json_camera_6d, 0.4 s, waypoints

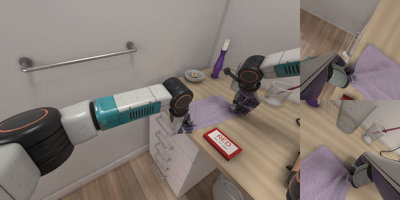R 388 43 585, -24 80 54, 91 -1 42, 0, tips 15 42 123, 19 53 120, 5 49 123, -12 48 120, -28 50 106. L 159 93 526, 79 32 53, 60 -58 -55, 0, tips 14 -41 123, 19 -53 120, 4 -50 124, -12 -48 120, -28 -50 106. Camera 1204, 0 -77 -63
{"right": {"position": [0.388, 0.043, 0.585], "rotation": [-0.346, -0.594, 0.726, 0.907, -0.013, 0.422], "gripper": 0.000, "thumb": [0.015, 0.042, 0.123], "index": [0.019, 0.053, 0.120], "middle": [0.005, 0.049, 0.123], "ring": [-0.012, 0.048, 0.120], "little": [-0.028, 0.050, 0.106]}, "left": {"position": [0.159, 0.093, 0.526], "rotation": [-0.131, -0.750, 0.648, 0.600, -0.581, -0.550], "gripper": 0.000, "thumb": [0.014, -0.041, 0.123], "index": [0.019, -0.053, 0.120], "middle": [0.004, -0.050, 0.124], "ring": [-0.012, -0.048, 0.120], "little": [-0.028, -0.050, 0.106]}}

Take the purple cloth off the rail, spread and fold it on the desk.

{"right": {"position": [0.394, 0.044, 0.573], "rotation": [-0.347, -0.594, 0.726, 0.906, -0.013, 0.422], "gripper": 0.000, "thumb": [0.018, 0.067, 0.110], "index": [0.020, 0.041, 0.116], "middle": [0.005, 0.041, 0.120], "ring": [-0.012, 0.047, 0.120], "little": [-0.028, 0.050, 0.107]}, "left": {"position": [0.161, 0.093, 0.514], "rotation": [-0.132, -0.750, 0.648, 0.600, -0.581, -0.549], "gripper": 0.000, "thumb": [0.018, -0.067, 0.110], "index": [0.020, -0.041, 0.116], "middle": [0.005, -0.041, 0.119], "ring": [-0.012, -0.048, 0.120], "little": [-0.028, -0.050, 0.107]}}
